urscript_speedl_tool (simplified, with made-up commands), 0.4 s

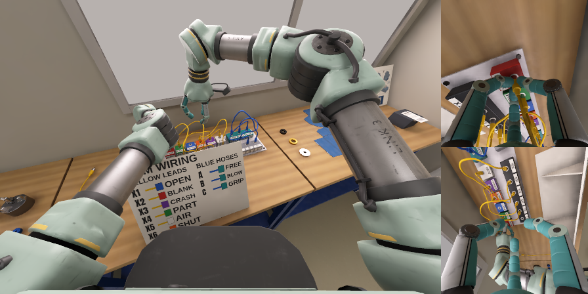R -80 320 471, -11 98 14, -48 7 -87, 39, tips 0 -27 147, 24 14 147, -24 14 147. L -288 582 556, 10 98 14, -52 -7 85, 7, tips 0 13 143, 8 -5 143, -10 -6 143. Base. Head 0 46. Camera 643, 0 72 69, 100 0 0

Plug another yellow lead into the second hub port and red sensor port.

right: speedl(in_tool([0.000, 0.001, -0.001, 0.00, 0.00, 0.00]), a=5)
right: rq_move(186)
right: set_thumb([0.000, 0.000, 0.000])
right: set_index([0.000, 0.000, 0.000])
right: set_middle([0.000, 0.000, 0.000])
left: speedl(in_tool([0.001, -0.001, -0.001, 0.00, 0.00, 0.00]), a=5)
left: rq_move(231)
left: set_thumb([0.000, 0.056, 0.030])
left: set_index([0.064, -0.036, 0.047])
left: set_middle([-0.064, -0.038, 0.046])
set_base([0.000, 0.000, 0.000])
set_head([0.00, 0.00])
